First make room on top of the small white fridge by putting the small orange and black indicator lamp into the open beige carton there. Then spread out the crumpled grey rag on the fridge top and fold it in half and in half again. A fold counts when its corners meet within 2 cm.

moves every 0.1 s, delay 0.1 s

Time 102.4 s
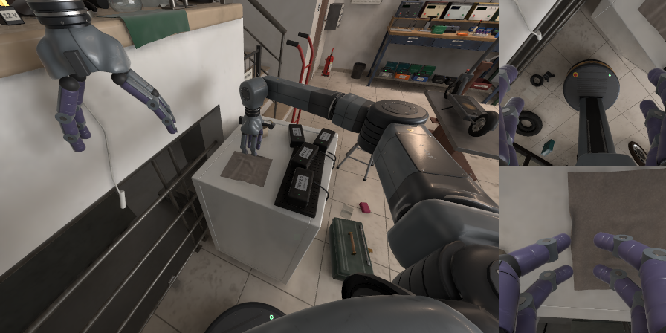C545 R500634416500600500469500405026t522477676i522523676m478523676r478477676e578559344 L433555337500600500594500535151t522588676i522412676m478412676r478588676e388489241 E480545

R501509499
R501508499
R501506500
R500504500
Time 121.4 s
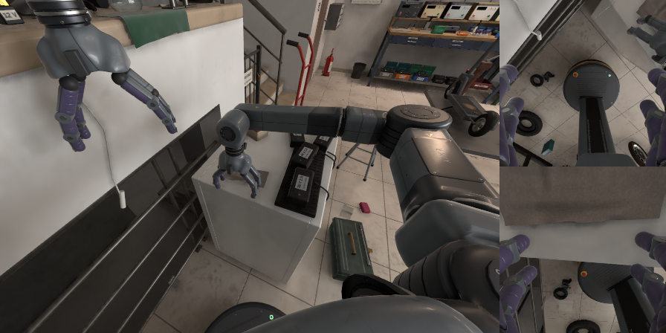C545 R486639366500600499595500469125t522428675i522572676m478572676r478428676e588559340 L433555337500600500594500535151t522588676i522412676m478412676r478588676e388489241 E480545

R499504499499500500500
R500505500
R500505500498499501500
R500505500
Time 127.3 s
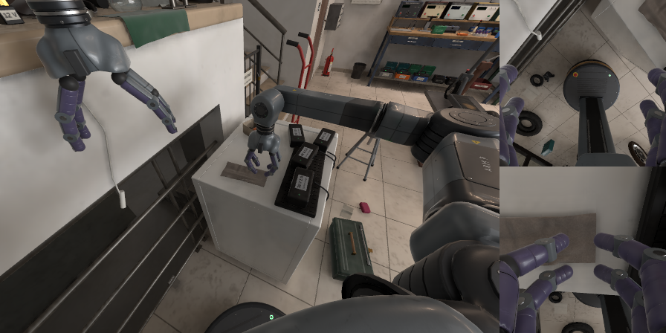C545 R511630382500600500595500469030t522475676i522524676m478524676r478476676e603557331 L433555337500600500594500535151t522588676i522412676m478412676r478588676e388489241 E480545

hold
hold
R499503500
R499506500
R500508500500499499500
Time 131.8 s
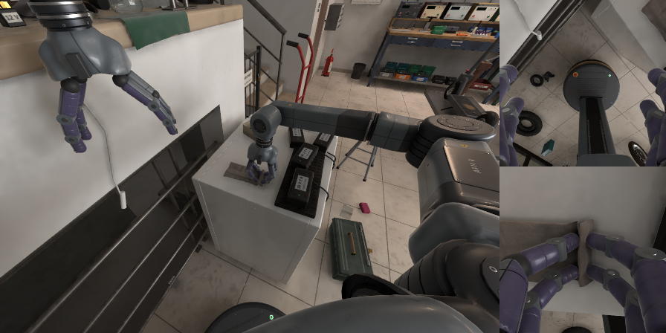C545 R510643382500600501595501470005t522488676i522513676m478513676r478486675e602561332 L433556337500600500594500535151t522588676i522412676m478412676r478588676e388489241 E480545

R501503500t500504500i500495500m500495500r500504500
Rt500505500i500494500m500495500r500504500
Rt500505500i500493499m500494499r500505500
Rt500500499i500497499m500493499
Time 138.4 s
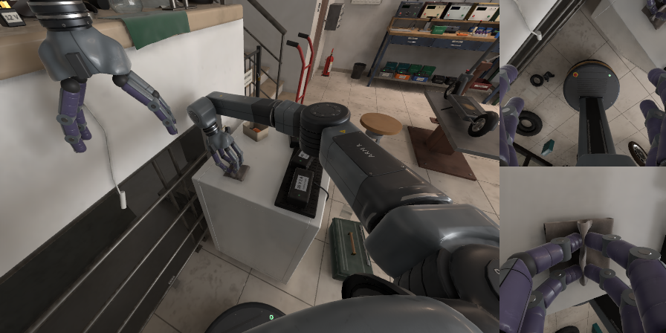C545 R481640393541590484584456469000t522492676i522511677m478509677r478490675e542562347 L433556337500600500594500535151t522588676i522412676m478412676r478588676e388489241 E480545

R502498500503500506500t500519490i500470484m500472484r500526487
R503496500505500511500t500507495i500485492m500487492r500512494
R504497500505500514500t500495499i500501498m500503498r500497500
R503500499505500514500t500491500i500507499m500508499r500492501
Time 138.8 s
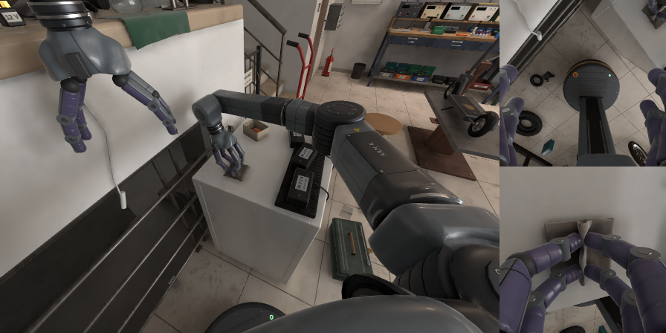C545 R482639393530595489589467467001t522491676i522511677m478511677r478490675e550561348 L433556337500600500594500535151t522588676i522412676m478412676r478588676e388489241 E480545

R502501499505500514500t500491500i500508499m500508499r500491501
R500501500505500514500i500507500m500506500
R497501501505500514500t500499500i500502500m500502500r500498500
R494501502504500513500
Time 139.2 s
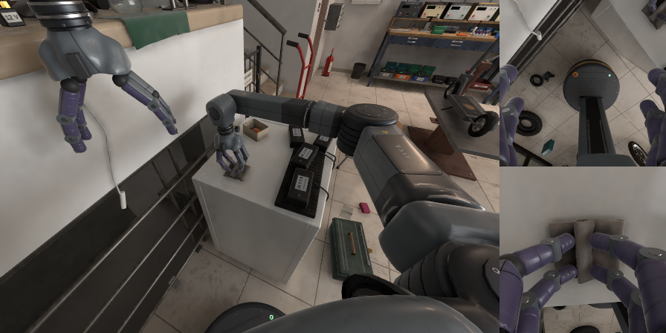C545 R481640393509600497593490466017t522481675i522518675m478518675r478482676e567562346 L433556337500600500594500535151t522588676i522412676m478412676r478588676e388489241 E480545

R492500503502500508500t500503499i500495499m500495499r500506498
R490499503t500508497i500487496m500487496r500514495
R487500504t500500501i500501501m500500501r500499501
R486501505r500495502
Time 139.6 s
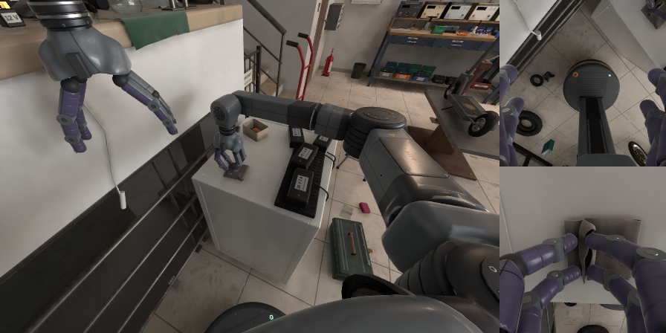C545 R477640395500600500594500466004t522487674i522511674m478511673r478490673e571563345 L433556337500600500594500535151t522588676i522412676m478412676r478588676e387489241 E480545

R487501504i500507502m500507502
R489499503t500498500
R491496503
R491492503r500499500
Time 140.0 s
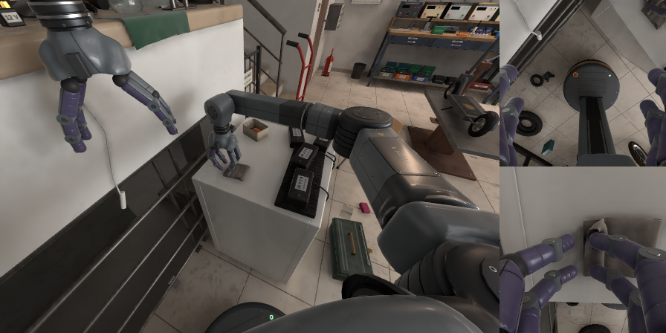C545 R472640397500600499594500466015t522483676i522517676m478517676r478483676e565564347 L433556337500600500594500535151t522588676i522412676m478412676r478588676e387489241 E480545

R493489502
R495487500
R498487500
R499488500
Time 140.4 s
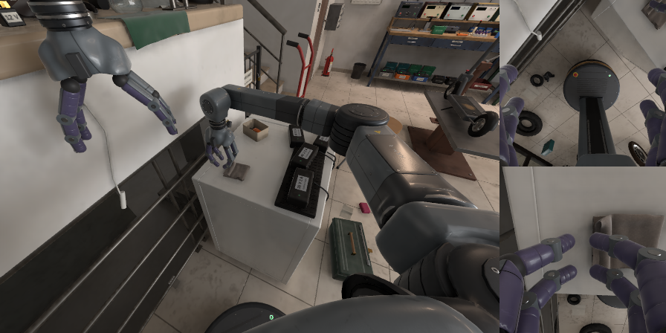C545 R469635397500600500594500466016t522482676i522517676m478518676r478483676e562562347 L433556337500600500594500535151t522588676i522412676m478412676r478588676e388489241 E480545

R500489500
R499489500
R499488500
R500487500
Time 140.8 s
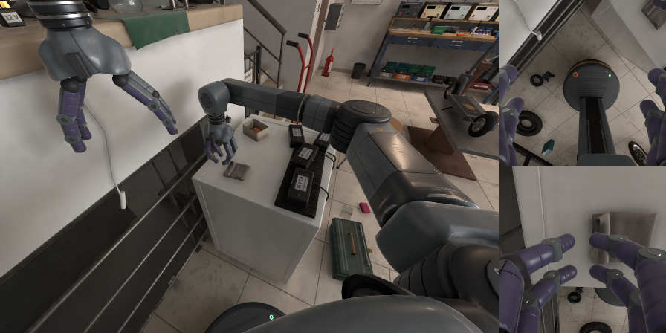C545 R469630397500600500594500466016t522482676i522517676m478518676r478483676e562560347 L433556337500600500594500535151t522588676i522412676m478412676r478588676e388489241 E480545

R500486500
R500486499
R500486499
R500487500
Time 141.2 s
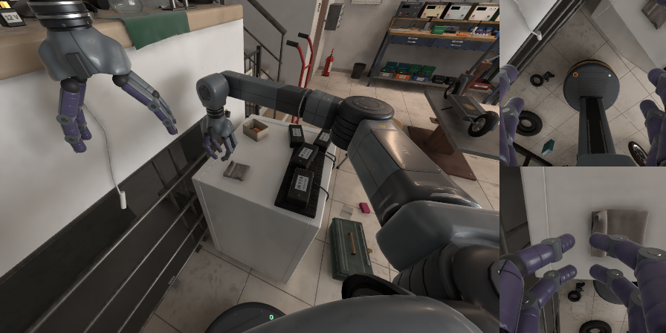C545 R469624397500600500594500466016t522482676i522517676m478518676r478483676e562558347 L433556337500600500594500535151t522588676i522412676m478412676r478588676e387489241 E480545

R500492501
R500497500
hold
hold
R502503499501501501500
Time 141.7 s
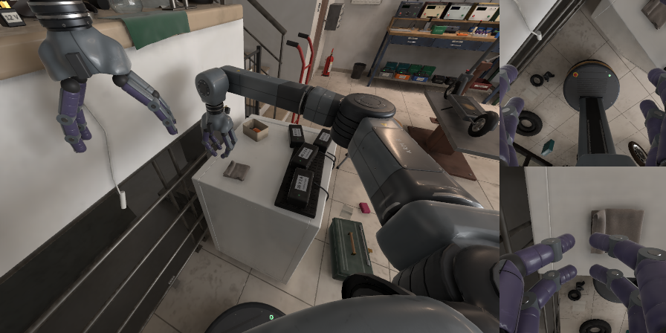C545 R469621397500600500594500465016t522482676i522517676m478518676r478483676e562556347 L433556337500600500594500535151t522588676i522412676m478412676r478588676e388489241 E480545

R505506497501501503500e514500498
R508508496502500505500
R509509496502500505500
R509512496502500506500
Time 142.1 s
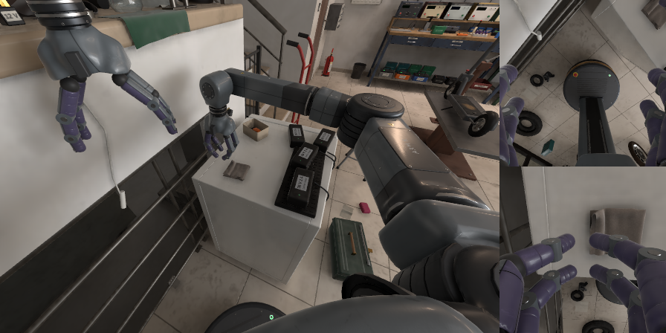C545 R470622397496600502594505465016t522482676i522517676m478518676r478482676e567556347 L433555337500600500594500535151t522588676i522412676m478412676r478588676e388489241 E480545

R509514496502500507500
R509514496502500507500
R508514497502500506500
R506514498502500505500
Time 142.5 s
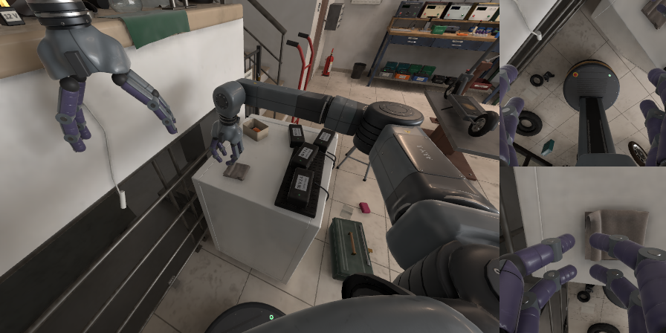C545 R474628395486599505593515465016t522482676i522517676m478518676r478482676e578560344 L433555337500600500594500535151t522588676i522412676m478412676r478588676e388489241 E480545

R505515498501500504500
R503516499
R502516500
R498513501
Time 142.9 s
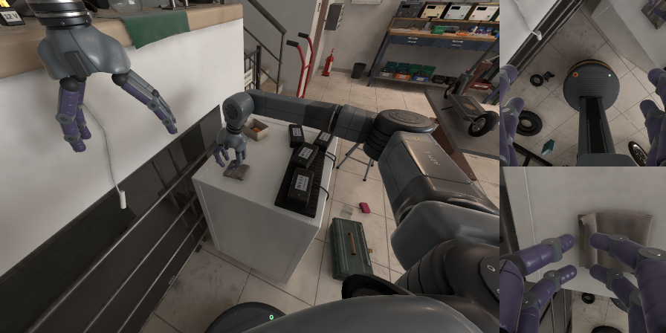C545 R476635394481598507592521466016t522482676i522517676m478518676r478482676e583563342 L433555337500600500594500535151t522588676i522412676m478412676r478588676e387489241 E480545

R495510502
R493506502
R493502502
R496500501
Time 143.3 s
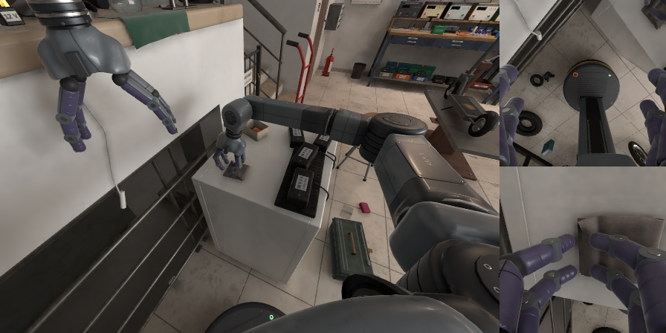C545 R474640395481598507592521465016t522482676i522517676m478518676r478482676e581565342 L433555337500600500594500535151t522588676i522412676m478412676r478588676e388489241 E480545

hold
hold
hold
hold
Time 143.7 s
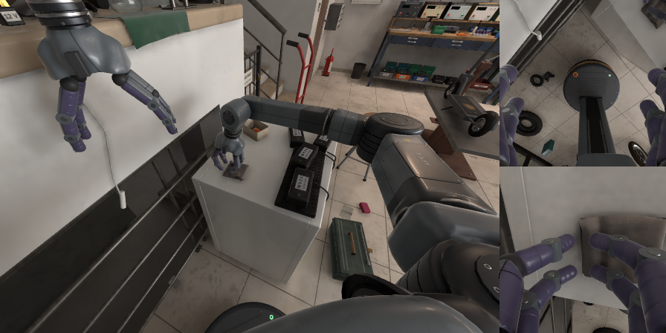C545 R473640395481598507592521466016t522482676i522517676m478518676r478482676e580565343 L433555337500600500594500535151t522588676i522412676m478412676r478588676e388489241 E480545

R496499501
R493498502
R493496502501500500500
R495495501
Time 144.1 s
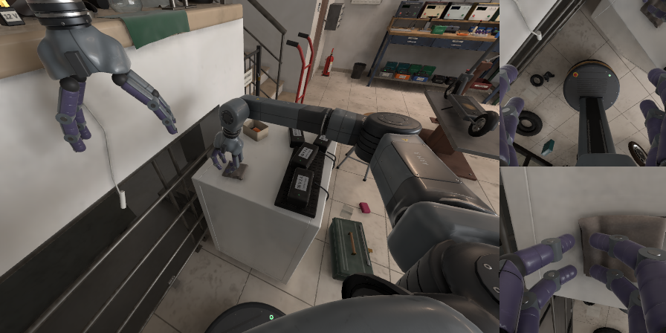C545 R471640396481598507592521465016t522482676i522517676m478518676r478482676e578565343 L433555337500600500594500535151t522588676i522412676m478412676r478588676e388489241 E480545

R497494500
R499493500
R499492501499500499500
R499491501499500498500
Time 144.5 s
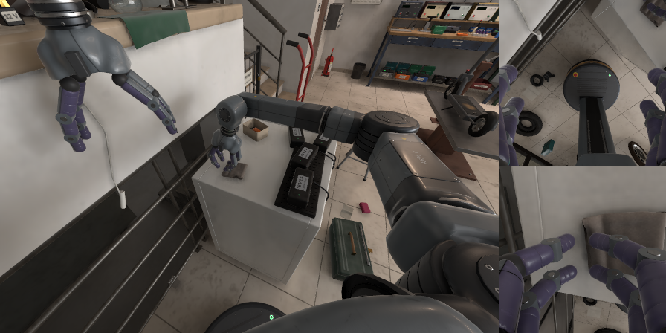C545 R470637396481598508592521466016t522482676i522517676m478518676r478482676e577564344 L433555337500600500594500535151t522588676i522412676m478412676r478588676e388489241 E480545

R499491500499500498500
R499492500499500498500
R499492500500500498500
R500492500500500498500
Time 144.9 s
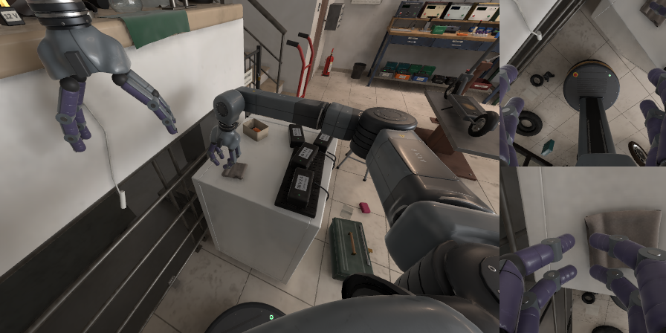C545 R470633396483598506592518465016t522482676i522517676m478518676r478482676e575563344 L433555337500600500594500535151t522588676i522412676m478412676r478588676e388489241 E480545

R500492500499500498500
R499493500499500498500
R499496500
hold
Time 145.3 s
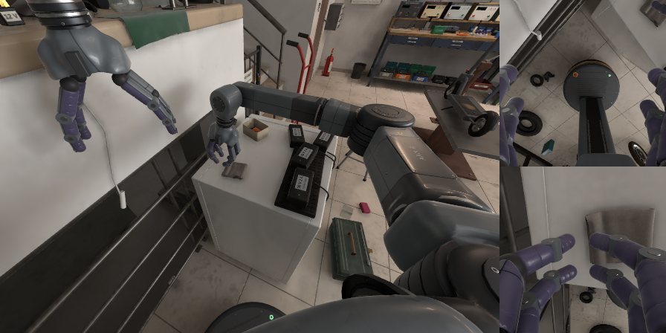C545 R470630396486599505593515465016t522482676i522517676m478518676r478482676e573561345 L433555337500600500594500535151t522588676i522412676m478412676r478588676e388489241 E480545

hold
R503495498500500499500t500491500i500509500m500509500r500491500
R506489497499500497500t500483500i500517500m500517500r500483500
R510483495498500496500t500477500i500524500m500524500r500476500
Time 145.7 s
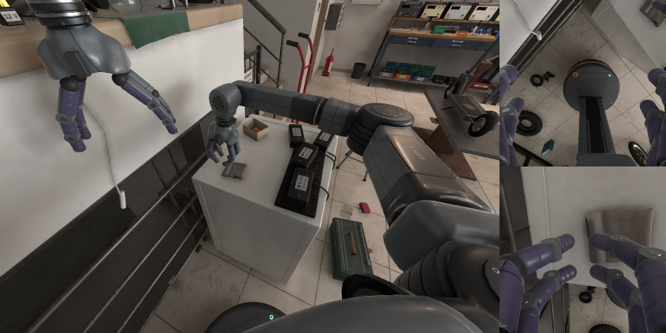C545 R470629396487599505593514465020t522480676i522519676m478519676r478481676e573561345 L433555337500600500594500535151t522588676i522412676m478412676r478588676e388489240 E480545

R513480494498500496500t500475500i500527500m500526500r500473500
R515478494498500495500t500475500i500527500m500527500r500473500
R516477494498500494500t500474500i500527500m500527500r500473500
R517477495498500494500t500474500i500527500m500527500r500473500
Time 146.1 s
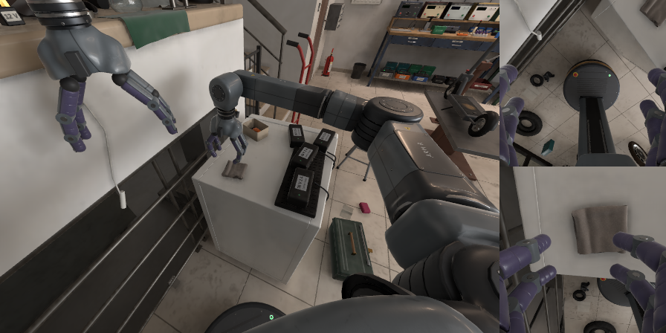C545 R476620394494600503593507465081t522449676i522550676m478550676r478450676e575557345 L433555337500600500594500535151t522588676i522412676m478412676r478588676e388489241 E480545

R518479495498500495500t500475499i500527499m500527499r500473499
R519480496t500484500i500521499m500521499r500479499
R520480497t500492500
R521479497t500495500i500504500m500504500r500496500
